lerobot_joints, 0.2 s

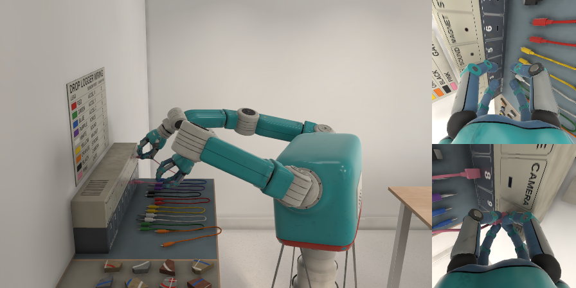R joints 111 11 -81 35 -100 56 -107, 719 54 133, 67 22 -71, 72 -40 56, 5, tips 0 -14 120, 6 0 116, 0 4 116, -17 0 121. L joints 117 55 -96 119 -115 94 -17, 528 213 116, 66 39 -64, -4 -84 -55, 33, tips 0 23 123, 23 0 123, 0 -23 123, -23 0 123. Torso joints 278. Base. Camera -149 1346 650, 37 -88 -29, -92 -39 2
{"right_j1.pos": 111.4, "right_j2.pos": 11.3, "right_j3.pos": -80.8, "right_j4.pos": 35.3, "right_j5.pos": -99.9, "right_j6.pos": 55.8, "right_j7.pos": -106.8, "right_grip.pos": 4, "right_thumb_x.pos": 0.0, "right_thumb_y.pos": -14.4, "right_thumb_z.pos": 120.5, "right_index_x.pos": 5.6, "right_index_y.pos": 0.0, "right_index_z.pos": 116.2, "right_middle_x.pos": 0.0, "right_middle_y.pos": 3.6, "right_middle_z.pos": 115.6, "right_ring_x.pos": -16.8, "right_ring_y.pos": 0.0, "right_ring_z.pos": 121.4, "left_j1.pos": 117.5, "left_j2.pos": 55.0, "left_j3.pos": -95.7, "left_j4.pos": 118.9, "left_j5.pos": -115.1, "left_j6.pos": 94.0, "left_j7.pos": -17.2, "left_grip.pos": 26, "left_thumb_x.pos": 0.0, "left_thumb_y.pos": 23.3, "left_thumb_z.pos": 123.0, "left_index_x.pos": 22.8, "left_index_y.pos": 0.0, "left_index_z.pos": 122.8, "left_middle_x.pos": 0.0, "left_middle_y.pos": -22.8, "left_middle_z.pos": 123.0, "left_ring_x.pos": -23.4, "left_ring_y.pos": 0.0, "left_ring_z.pos": 123.4, "t1.pos": 277.9, "forward.pos": 0.0, "left.pos": 0.0, "turn_left.pos": 0.0}

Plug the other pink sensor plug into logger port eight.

{"right_j1.pos": 111.3, "right_j2.pos": 7.8, "right_j3.pos": -79.9, "right_j4.pos": 28.1, "right_j5.pos": -98.9, "right_j6.pos": 55.0, "right_j7.pos": -111.1, "right_grip.pos": 0, "right_thumb_x.pos": -1.0, "right_thumb_y.pos": 12.6, "right_thumb_z.pos": 100.6, "right_index_x.pos": -22.2, "right_index_y.pos": 0.0, "right_index_z.pos": 89.6, "right_middle_x.pos": 0.0, "right_middle_y.pos": -21.7, "right_middle_z.pos": 90.0, "right_ring_x.pos": 23.4, "right_ring_y.pos": 4.0, "right_ring_z.pos": 82.4, "left_j1.pos": 117.3, "left_j2.pos": 55.0, "left_j3.pos": -95.8, "left_j4.pos": 118.6, "left_j5.pos": -115.2, "left_j6.pos": 93.8, "left_j7.pos": -17.4, "left_grip.pos": 26, "left_thumb_x.pos": 0.0, "left_thumb_y.pos": 23.4, "left_thumb_z.pos": 123.0, "left_index_x.pos": 23.6, "left_index_y.pos": 0.0, "left_index_z.pos": 122.7, "left_middle_x.pos": 0.0, "left_middle_y.pos": -23.1, "left_middle_z.pos": 123.1, "left_ring_x.pos": -23.3, "left_ring_y.pos": 0.0, "left_ring_z.pos": 123.5, "t1.pos": 277.8, "forward.pos": 0.0, "left.pos": 0.0, "turn_left.pos": 0.0}
